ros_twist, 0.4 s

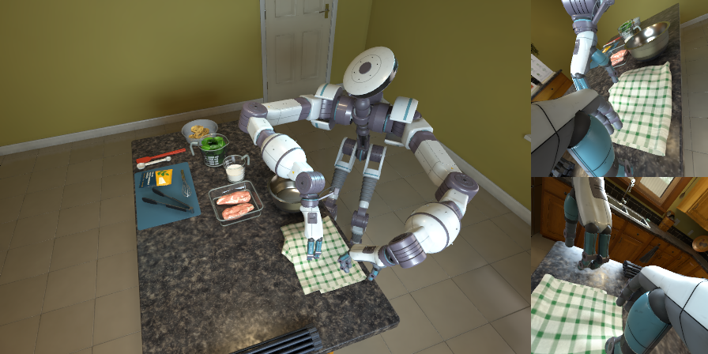R 852 31 116, -1 -1 -100, 92 38 -1, 60, tips 21 18 153, 30 98 154, 6 98 154. L 880 216 111, 0 -1 -100, 9 100 -1, 60, tips 21 -18 153, 30 -98 154, 6 -99 154. Camera 1636 254 1156, -67 -36 -65, -45 89 -3

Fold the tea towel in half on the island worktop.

right_twist: {linear: {x: 0.149, y: 0.015, z: -0.085}, angular: {x: 0.00, y: 0.00, z: 0.68}}
right_gripper: {position: 0.060}
right_thumb: {thumb_x: 0.000, thumb_y: 0.000, thumb_z: 0.000}
right_index: {index_x: 0.000, index_y: 0.000, index_z: 0.000}
right_middle: {middle_x: 0.000, middle_y: 0.000, middle_z: 0.000}
left_twist: {linear: {x: 0.019, y: 0.007, z: 0.004}, angular: {x: -0.01, y: 0.00, z: -0.36}}
left_gripper: {position: 0.060}
left_thumb: {thumb_x: 0.000, thumb_y: 0.000, thumb_z: 0.000}
left_index: {index_x: 0.000, index_y: 0.000, index_z: 0.000}
left_middle: {middle_x: 0.000, middle_y: 0.000, middle_z: 0.000}
